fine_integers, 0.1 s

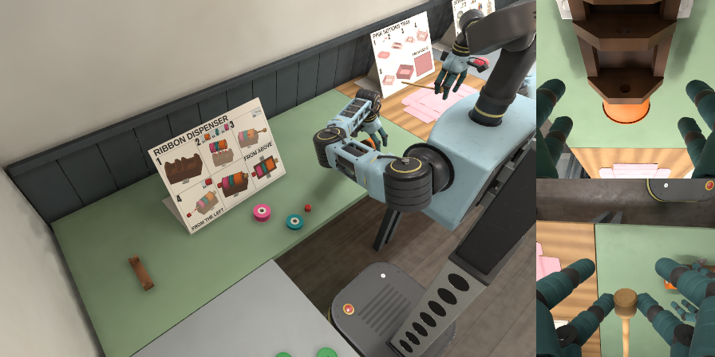R 277 -345 287, 0 0 -100, -1 100 0, 48, tips 19 -33 131, 19 32 131, -19 16 134, -19 -17 134. L 418 -188 69, -3 -34 -94, 100 -6 -1, 99, tips 19 58 131, 19 -58 131, -19 -57 131, -19 57 131. Base. Camera -117 772 922, 53 -44 -72, -65 -76 -1
27742,-34480,28744,-166,31408,-58,4843,1857,-3259,13077,1857,3204,13104,-1857,1633,13353,-1857,-1681,13366,41820,-18784,6909,20997,19770,-3737,9910,1857,5768,13139,1857,-5762,13105,-1857,-5697,13098,-1857,5686,13098,0,0,0

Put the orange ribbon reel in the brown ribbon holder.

27738,-34470,28749,-166,31407,-57,4863,1857,-3276,13079,1857,3232,13108,-1857,408,12970,-1857,-425,12975,41853,-18597,4714,20820,19859,-3563,9894,1857,5747,13092,1857,-5807,13106,-1857,-5733,13090,-1857,5724,13090,-7,-1,-4
